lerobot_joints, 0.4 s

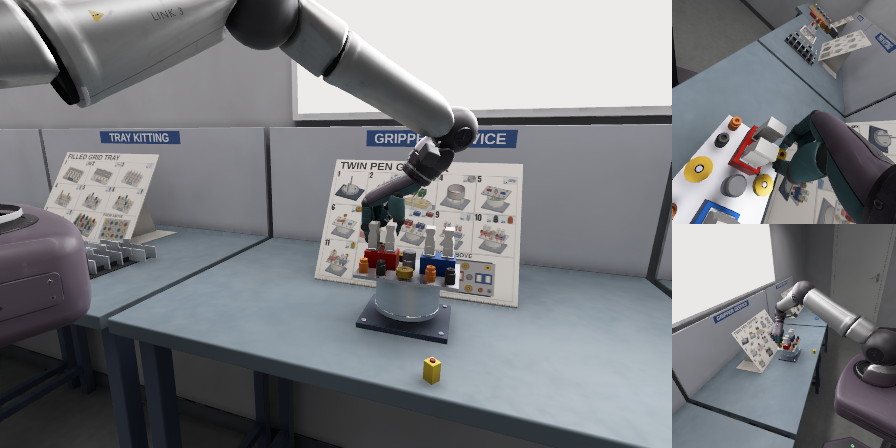R joints 11 67 -25 52 -131 -94 37, 602 -124 123, 0 0 -100, -29 96 0, 3, tips 15 34 125, 15 61 126, 7 45 62, -10 43 56, -22 41 51. Torso joints 786. Base. Camera 38 -441 311, 78 59 -23, 60 -80 1
{"j1.pos": 10.5, "j2.pos": 67.1, "j3.pos": -25.1, "j4.pos": 52.0, "j5.pos": -131.2, "j6.pos": -94.5, "j7.pos": 36.5, "grip.pos": 4, "thumb_x.pos": 15.2, "thumb_y.pos": 34.3, "thumb_z.pos": 124.6, "index_x.pos": 15.4, "index_y.pos": 60.7, "index_z.pos": 125.5, "middle_x.pos": 6.9, "middle_y.pos": 44.7, "middle_z.pos": 62.4, "ring_x.pos": -9.7, "ring_y.pos": 43.4, "ring_z.pos": 55.7, "little_x.pos": -21.8, "little_y.pos": 41.3, "little_z.pos": 50.8, "t1.pos": 786.2, "forward.pos": 0.0, "left.pos": 0.0, "turn_left.pos": 0.0}

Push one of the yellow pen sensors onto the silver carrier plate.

{"j1.pos": 10.5, "j2.pos": 67.2, "j3.pos": -25.1, "j4.pos": 51.8, "j5.pos": -131.1, "j6.pos": -94.5, "j7.pos": 36.6, "grip.pos": 10, "thumb_x.pos": 15.1, "thumb_y.pos": 29.7, "thumb_z.pos": 124.8, "index_x.pos": 15.4, "index_y.pos": 63.6, "index_z.pos": 125.5, "middle_x.pos": 6.9, "middle_y.pos": 44.8, "middle_z.pos": 62.5, "ring_x.pos": -10.0, "ring_y.pos": 42.9, "ring_z.pos": 55.8, "little_x.pos": -21.2, "little_y.pos": 40.5, "little_z.pos": 51.6, "t1.pos": 786.2, "forward.pos": 0.1, "left.pos": 0.0, "turn_left.pos": 0.0}
